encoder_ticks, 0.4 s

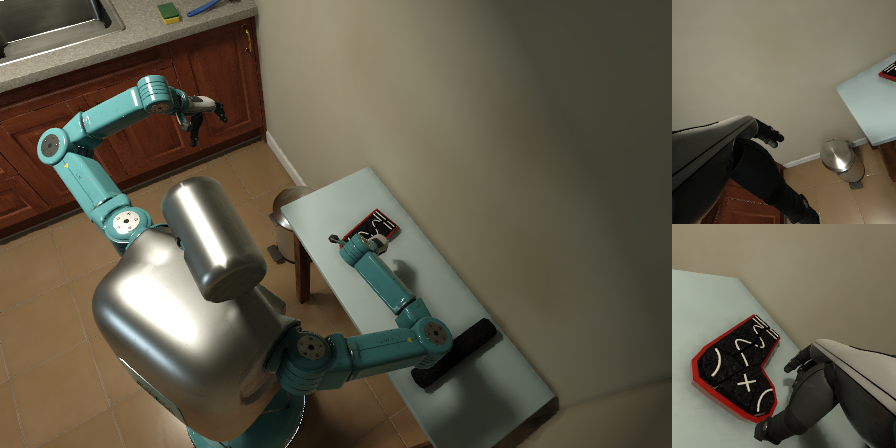R joints 72 43 -81 118 32 -88 87, 500 -172 878, 0 0 -100, 98 -22 0, 55, tips 15 0 124, 15 95 126, 6 43 74. L joints 94 83 -55 124 83 -88 39, 431 368 1130, 0 0 -100, -100 0 0, 96, tips 15 12 123, 21 -106 124, 4 -106 125. Torso joints 284. Base. Camera -90 -367 2055, 45 25 -86, 58 -82 6
2869,2532,1122,3390,2407,1042,3036,55,15,0,124,15,95,126,6,43,74,3123,2994,1423,3456,2995,1047,2495,96,15,12,123,21,-106,124,4,-106,125,284,0,0,2048

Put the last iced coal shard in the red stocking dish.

2911,2566,1181,3551,2493,901,3072,62,15,-6,124,15,100,125,6,43,73,3122,2994,1423,3456,2994,1048,2495,96,15,12,123,21,-106,124,4,-106,125,285,0,0,2048
